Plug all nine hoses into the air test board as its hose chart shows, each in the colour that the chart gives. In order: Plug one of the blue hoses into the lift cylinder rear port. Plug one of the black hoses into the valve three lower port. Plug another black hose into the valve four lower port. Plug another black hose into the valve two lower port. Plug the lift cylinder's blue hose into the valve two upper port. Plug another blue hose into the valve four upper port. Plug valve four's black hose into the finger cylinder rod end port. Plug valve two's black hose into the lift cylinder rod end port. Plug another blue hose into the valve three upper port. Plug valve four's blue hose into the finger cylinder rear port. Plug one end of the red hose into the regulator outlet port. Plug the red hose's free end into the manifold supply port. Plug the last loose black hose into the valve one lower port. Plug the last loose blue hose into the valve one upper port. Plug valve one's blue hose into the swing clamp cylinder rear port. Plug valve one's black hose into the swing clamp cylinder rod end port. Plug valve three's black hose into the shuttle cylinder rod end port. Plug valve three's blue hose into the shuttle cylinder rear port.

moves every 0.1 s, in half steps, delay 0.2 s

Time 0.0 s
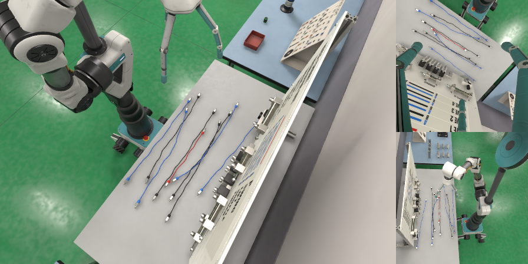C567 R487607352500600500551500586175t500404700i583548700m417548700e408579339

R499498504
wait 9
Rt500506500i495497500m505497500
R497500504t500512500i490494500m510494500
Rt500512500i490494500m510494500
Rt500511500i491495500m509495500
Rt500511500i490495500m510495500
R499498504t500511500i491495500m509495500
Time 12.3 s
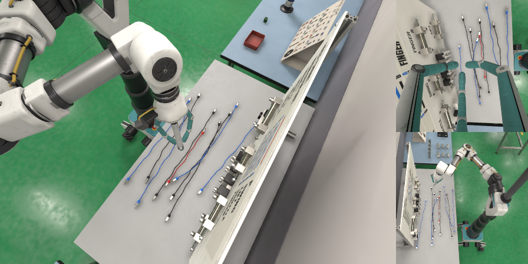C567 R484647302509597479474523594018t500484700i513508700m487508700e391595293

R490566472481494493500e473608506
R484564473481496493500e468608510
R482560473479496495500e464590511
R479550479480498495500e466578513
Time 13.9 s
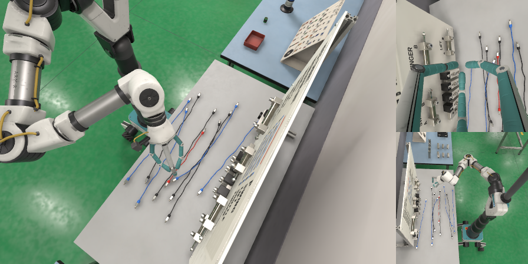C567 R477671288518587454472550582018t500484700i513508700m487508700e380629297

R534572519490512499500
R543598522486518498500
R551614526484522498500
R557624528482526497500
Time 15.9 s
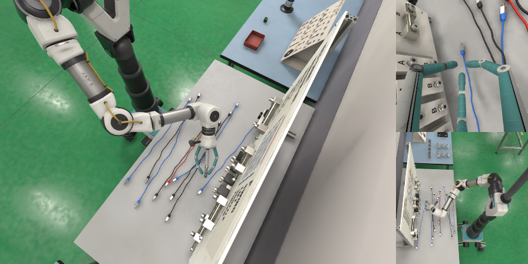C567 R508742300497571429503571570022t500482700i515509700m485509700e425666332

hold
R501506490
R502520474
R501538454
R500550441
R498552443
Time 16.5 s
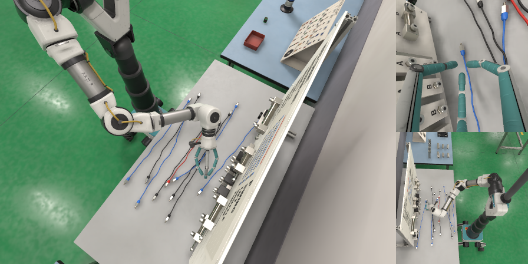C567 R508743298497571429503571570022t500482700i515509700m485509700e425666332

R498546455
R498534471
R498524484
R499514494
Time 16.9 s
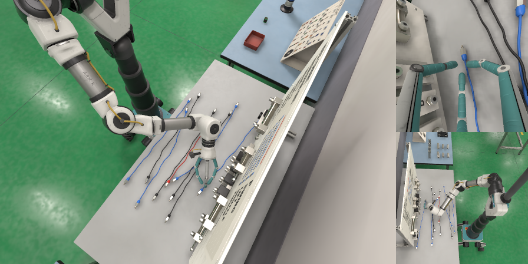C567 R508752289496571429503571570022t500482700i515509700m485509700e426666333

Rt500504500i497498500m503498500
R500504502t500506500i495498500m505498500
R500504502t500506500i495498500m505498500
R500504502t500502500i498500500m502500500
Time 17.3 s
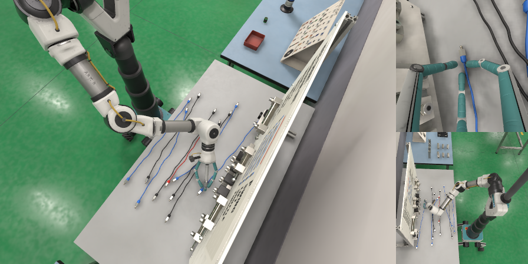C567 R508755287497571429503571570020t500483700i514507700m486507700e427667335

Rt500507497i492497497m508497497
R498502502t500513495i484493494m516493494
Rt500518493i477489490m522489490
R500498502
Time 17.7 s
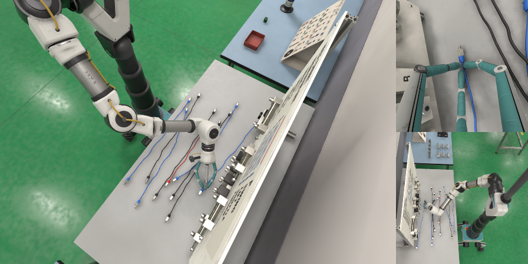C567 R508756287497571429503571570008t500490699i510504699m491504699e427667335

Rt500514494i479489490m520489490
Rt500514494i479489490m521489490
hold
hold
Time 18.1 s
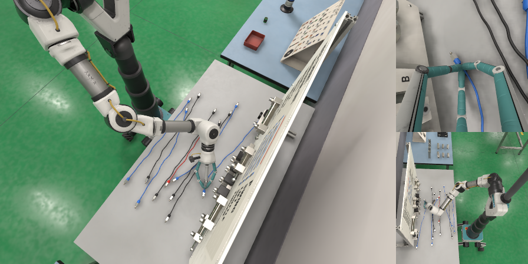C567 R508756287497571429503571571000t500495697i506502698m494502698e427667335

hold
hold
R500496500
hold
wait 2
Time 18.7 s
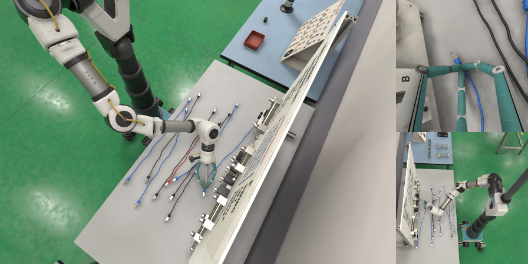C567 R508756287497571429503571571000t500496697i506502698m494502698e427667335

hold
hold
R500492502
R498484502e498490486
R494466497500496500500
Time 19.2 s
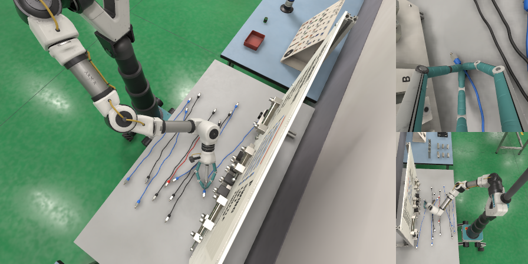C567 R508756287497571429503571571000t500496697i506502698m494502698e427667335

R487450492500490500500
R475438480498478500500
R466436471498468500500
R458440466498460500500
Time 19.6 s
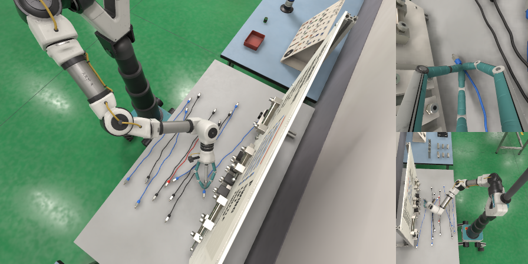C567 R507751286499571429501571571000t500496697i506502698m494502697e425665331

R458450466498454498500
R460458468496452497500i479489490
R462466470496450497500
R464470473496450499500
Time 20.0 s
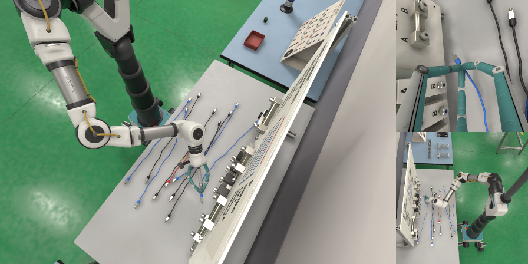C567 R502742280516570430486572568000t500496697i506502698m494502697e409660317

R465474475498450500500
R467476475498450498500
R467478475498450498500
R467478475496450497500
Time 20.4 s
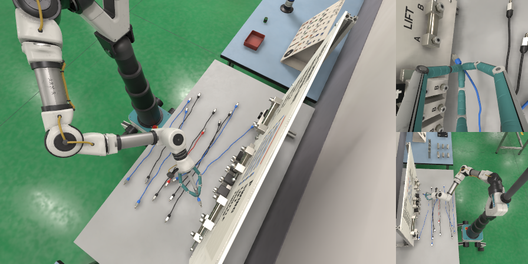C567 R497737275535568436468573560000t500496697i506502698m494502697e392652308

R468478473496450497500
R466478471498450498500
R464478469498450498500
R465478465498454498500
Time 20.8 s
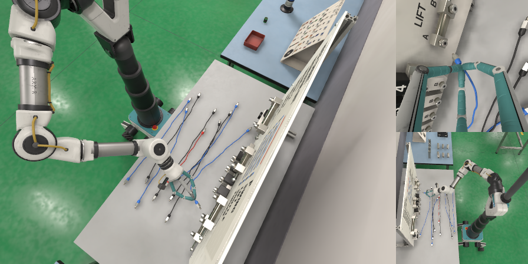C567 R493734271552567447454575548000t500496697i506502698m494502697e378644303

R467480465498458498500
R474484468498468500500
R481488477500478500500
R490490486500488500500
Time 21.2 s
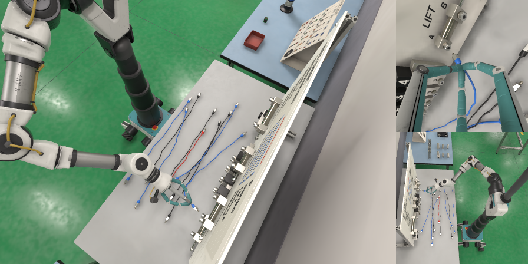C567 R489731266565566461444575534000t500496697i506502698m495502697e366636301

hold
hold
hold
hold
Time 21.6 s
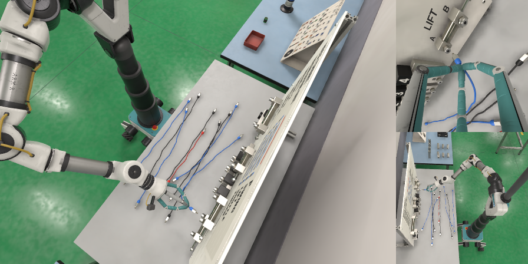C567 R487730264567566466441575530000t500496697i506502698m495502697e363633301

hold
hold
R501496504
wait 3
R508494501
R516492500
R521492497
R523492495
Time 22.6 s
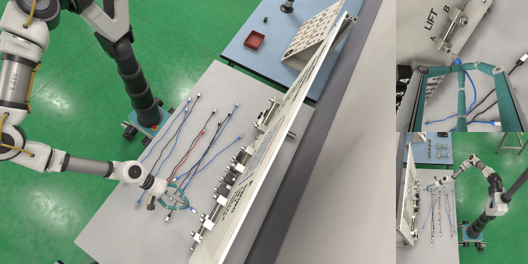C567 R487730264567566466442575530000t500496697i506502698m495502697e363633301

R519494493498498498500
R517496492497498495500
R513498492495496491500
R509500493493494491500t500513495
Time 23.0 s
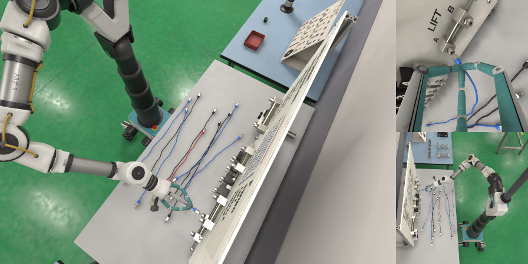C567 R491729263568565466442576530000t500496697i506502698m495502697e366634300

R505500493495494491500
hold
hold
hold
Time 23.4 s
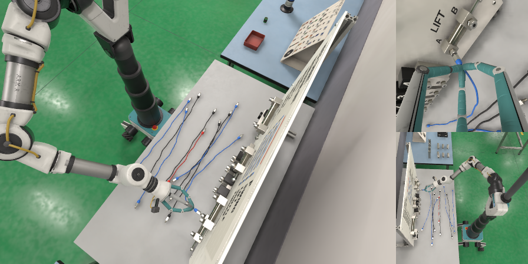C567 R492730262571562467444579526000t500497696i506503698m495503697e365638302

hold
hold
R509492495
R513490492
R520488489
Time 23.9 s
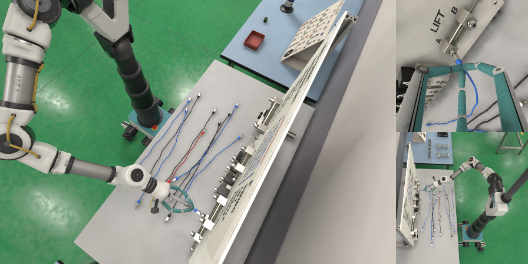C567 R492730261572561467445579525000t500497696i506503698m495503697e364639303

R522488487
R526488486
R528486486
R531484484
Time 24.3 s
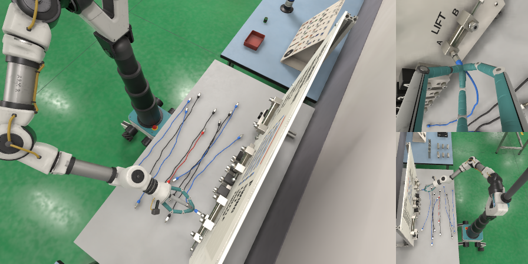C567 R493730260572561467445579526000t500498696i505505698m495504697e366639303

R529484484
hold
hold
Rt500507497m519483491
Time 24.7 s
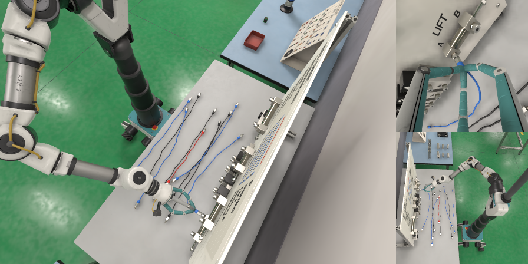C567 R495729259572562468444579526000t500501695i505507698m495508697e368638302

Rt500502500i487487494m512487495
Rt500496502i494491497m505491498
hold
Rt500496502i492490497m507489497
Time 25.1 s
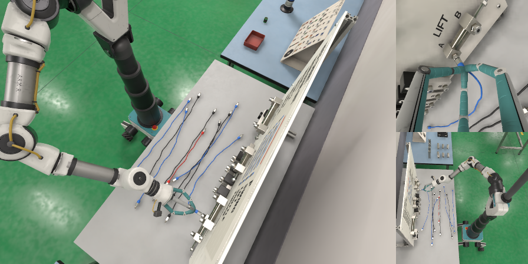C567 R495729259572562468444579526002t500502694i505508698m495509698e368638302

R522492491t500497502i490489496m509488496
R523494491t500498501i489488495m510487495
R525496492t500499501i488488494m511486494
Rt500500501i486487494m513485494
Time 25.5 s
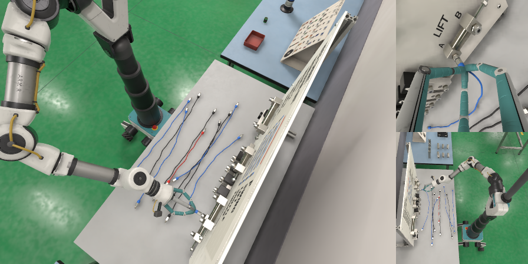C567 R495729259572562468444579526004t500503694i506509699m495510698e369638302

Rt500502500i485487493m514485493
R519490493t500502500i484485492m515484493
R519490493t500503500i482484491m517483492
Rt500504499i481483490m518482491
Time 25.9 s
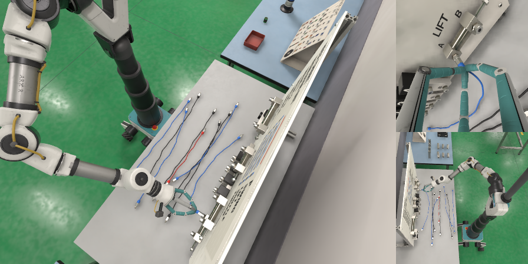C567 R496730259572562468444579526004t500503694i506509699m495510698e369639302

Rt500505498i479482489m519481490
R517490492i478482489m520480489
R511490495
R504490501
R495490505t500506498
R491490509
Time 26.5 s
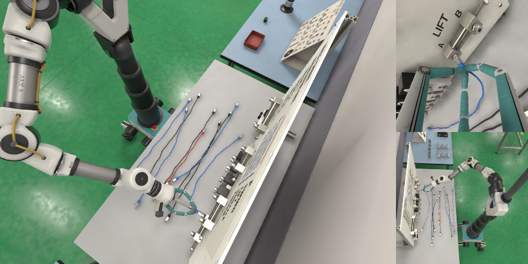C567 R496730259572562467444579526004t500504694i506509699m495510698e369639302

R486490512
R484492514
R486492512
R490494511498500500500
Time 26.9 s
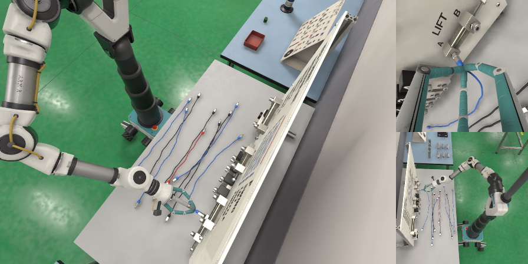C567 R494730260572561467444579526000t500501695i506506699m495507698e367639302

hold
Rt500511496i478487488
Rm521486490
hold
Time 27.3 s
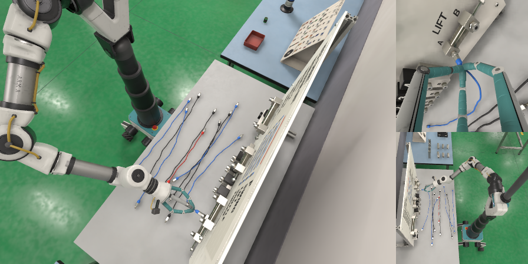C567 R493729261572561467445580525000t500499696i506503699m495504698e365639303

Rt500510496i480489489m519488490
Rt500501499i489495494m509493495
R497494504t500491503i502502499m496500500
Rt500487503i507505500m491504501
Rt500489503i508506501m491505501
Ri506504501m494504501
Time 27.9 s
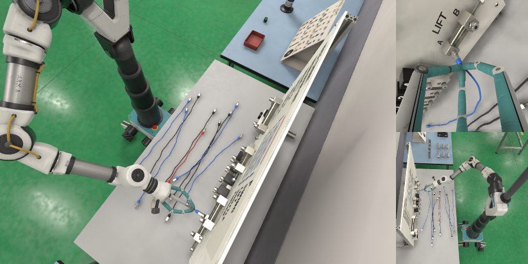C567 R493729261572561467445580525002t500493697i507503698m494503698e365639303

R502498502
hold
hold
R495490505i499500500
R489484508
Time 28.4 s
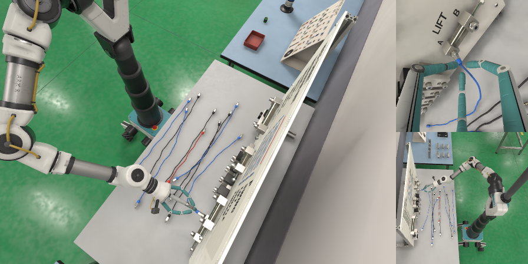C567 R493729261572561467445580525019t500485699i514508699m486508699e365639303

R480470515500502500500
R472460524502504502500
R469454530505508507500
R467456530508516513500
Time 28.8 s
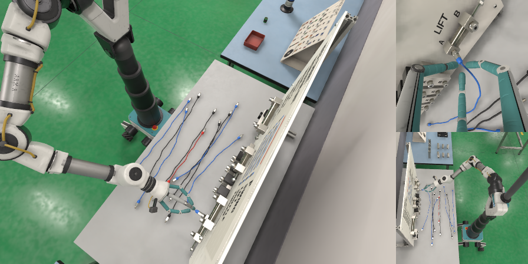C567 R491727262572561466445579525018t500485699i513508699m486508699e363637302

R469468530513524520500
R471480532517530525500
R473492532518532529500e529458482
R475500533520534529500e535468485
